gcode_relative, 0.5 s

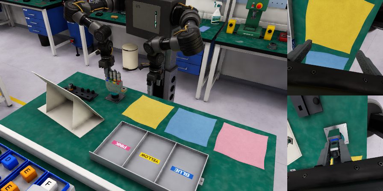R 402 -102 174, -1 0 -100, -98 -18 1, 21. L 351 237 182, 0 0 -100, -98 -18 0, 110. Base. Camera 1250 853 924, -64 -49 -59, -62 79 1

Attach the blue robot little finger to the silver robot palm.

T1 G91 G1 X-0.6 Y-0.4 Z-4.0 A0.0 B0.0 C0.0 S0.0
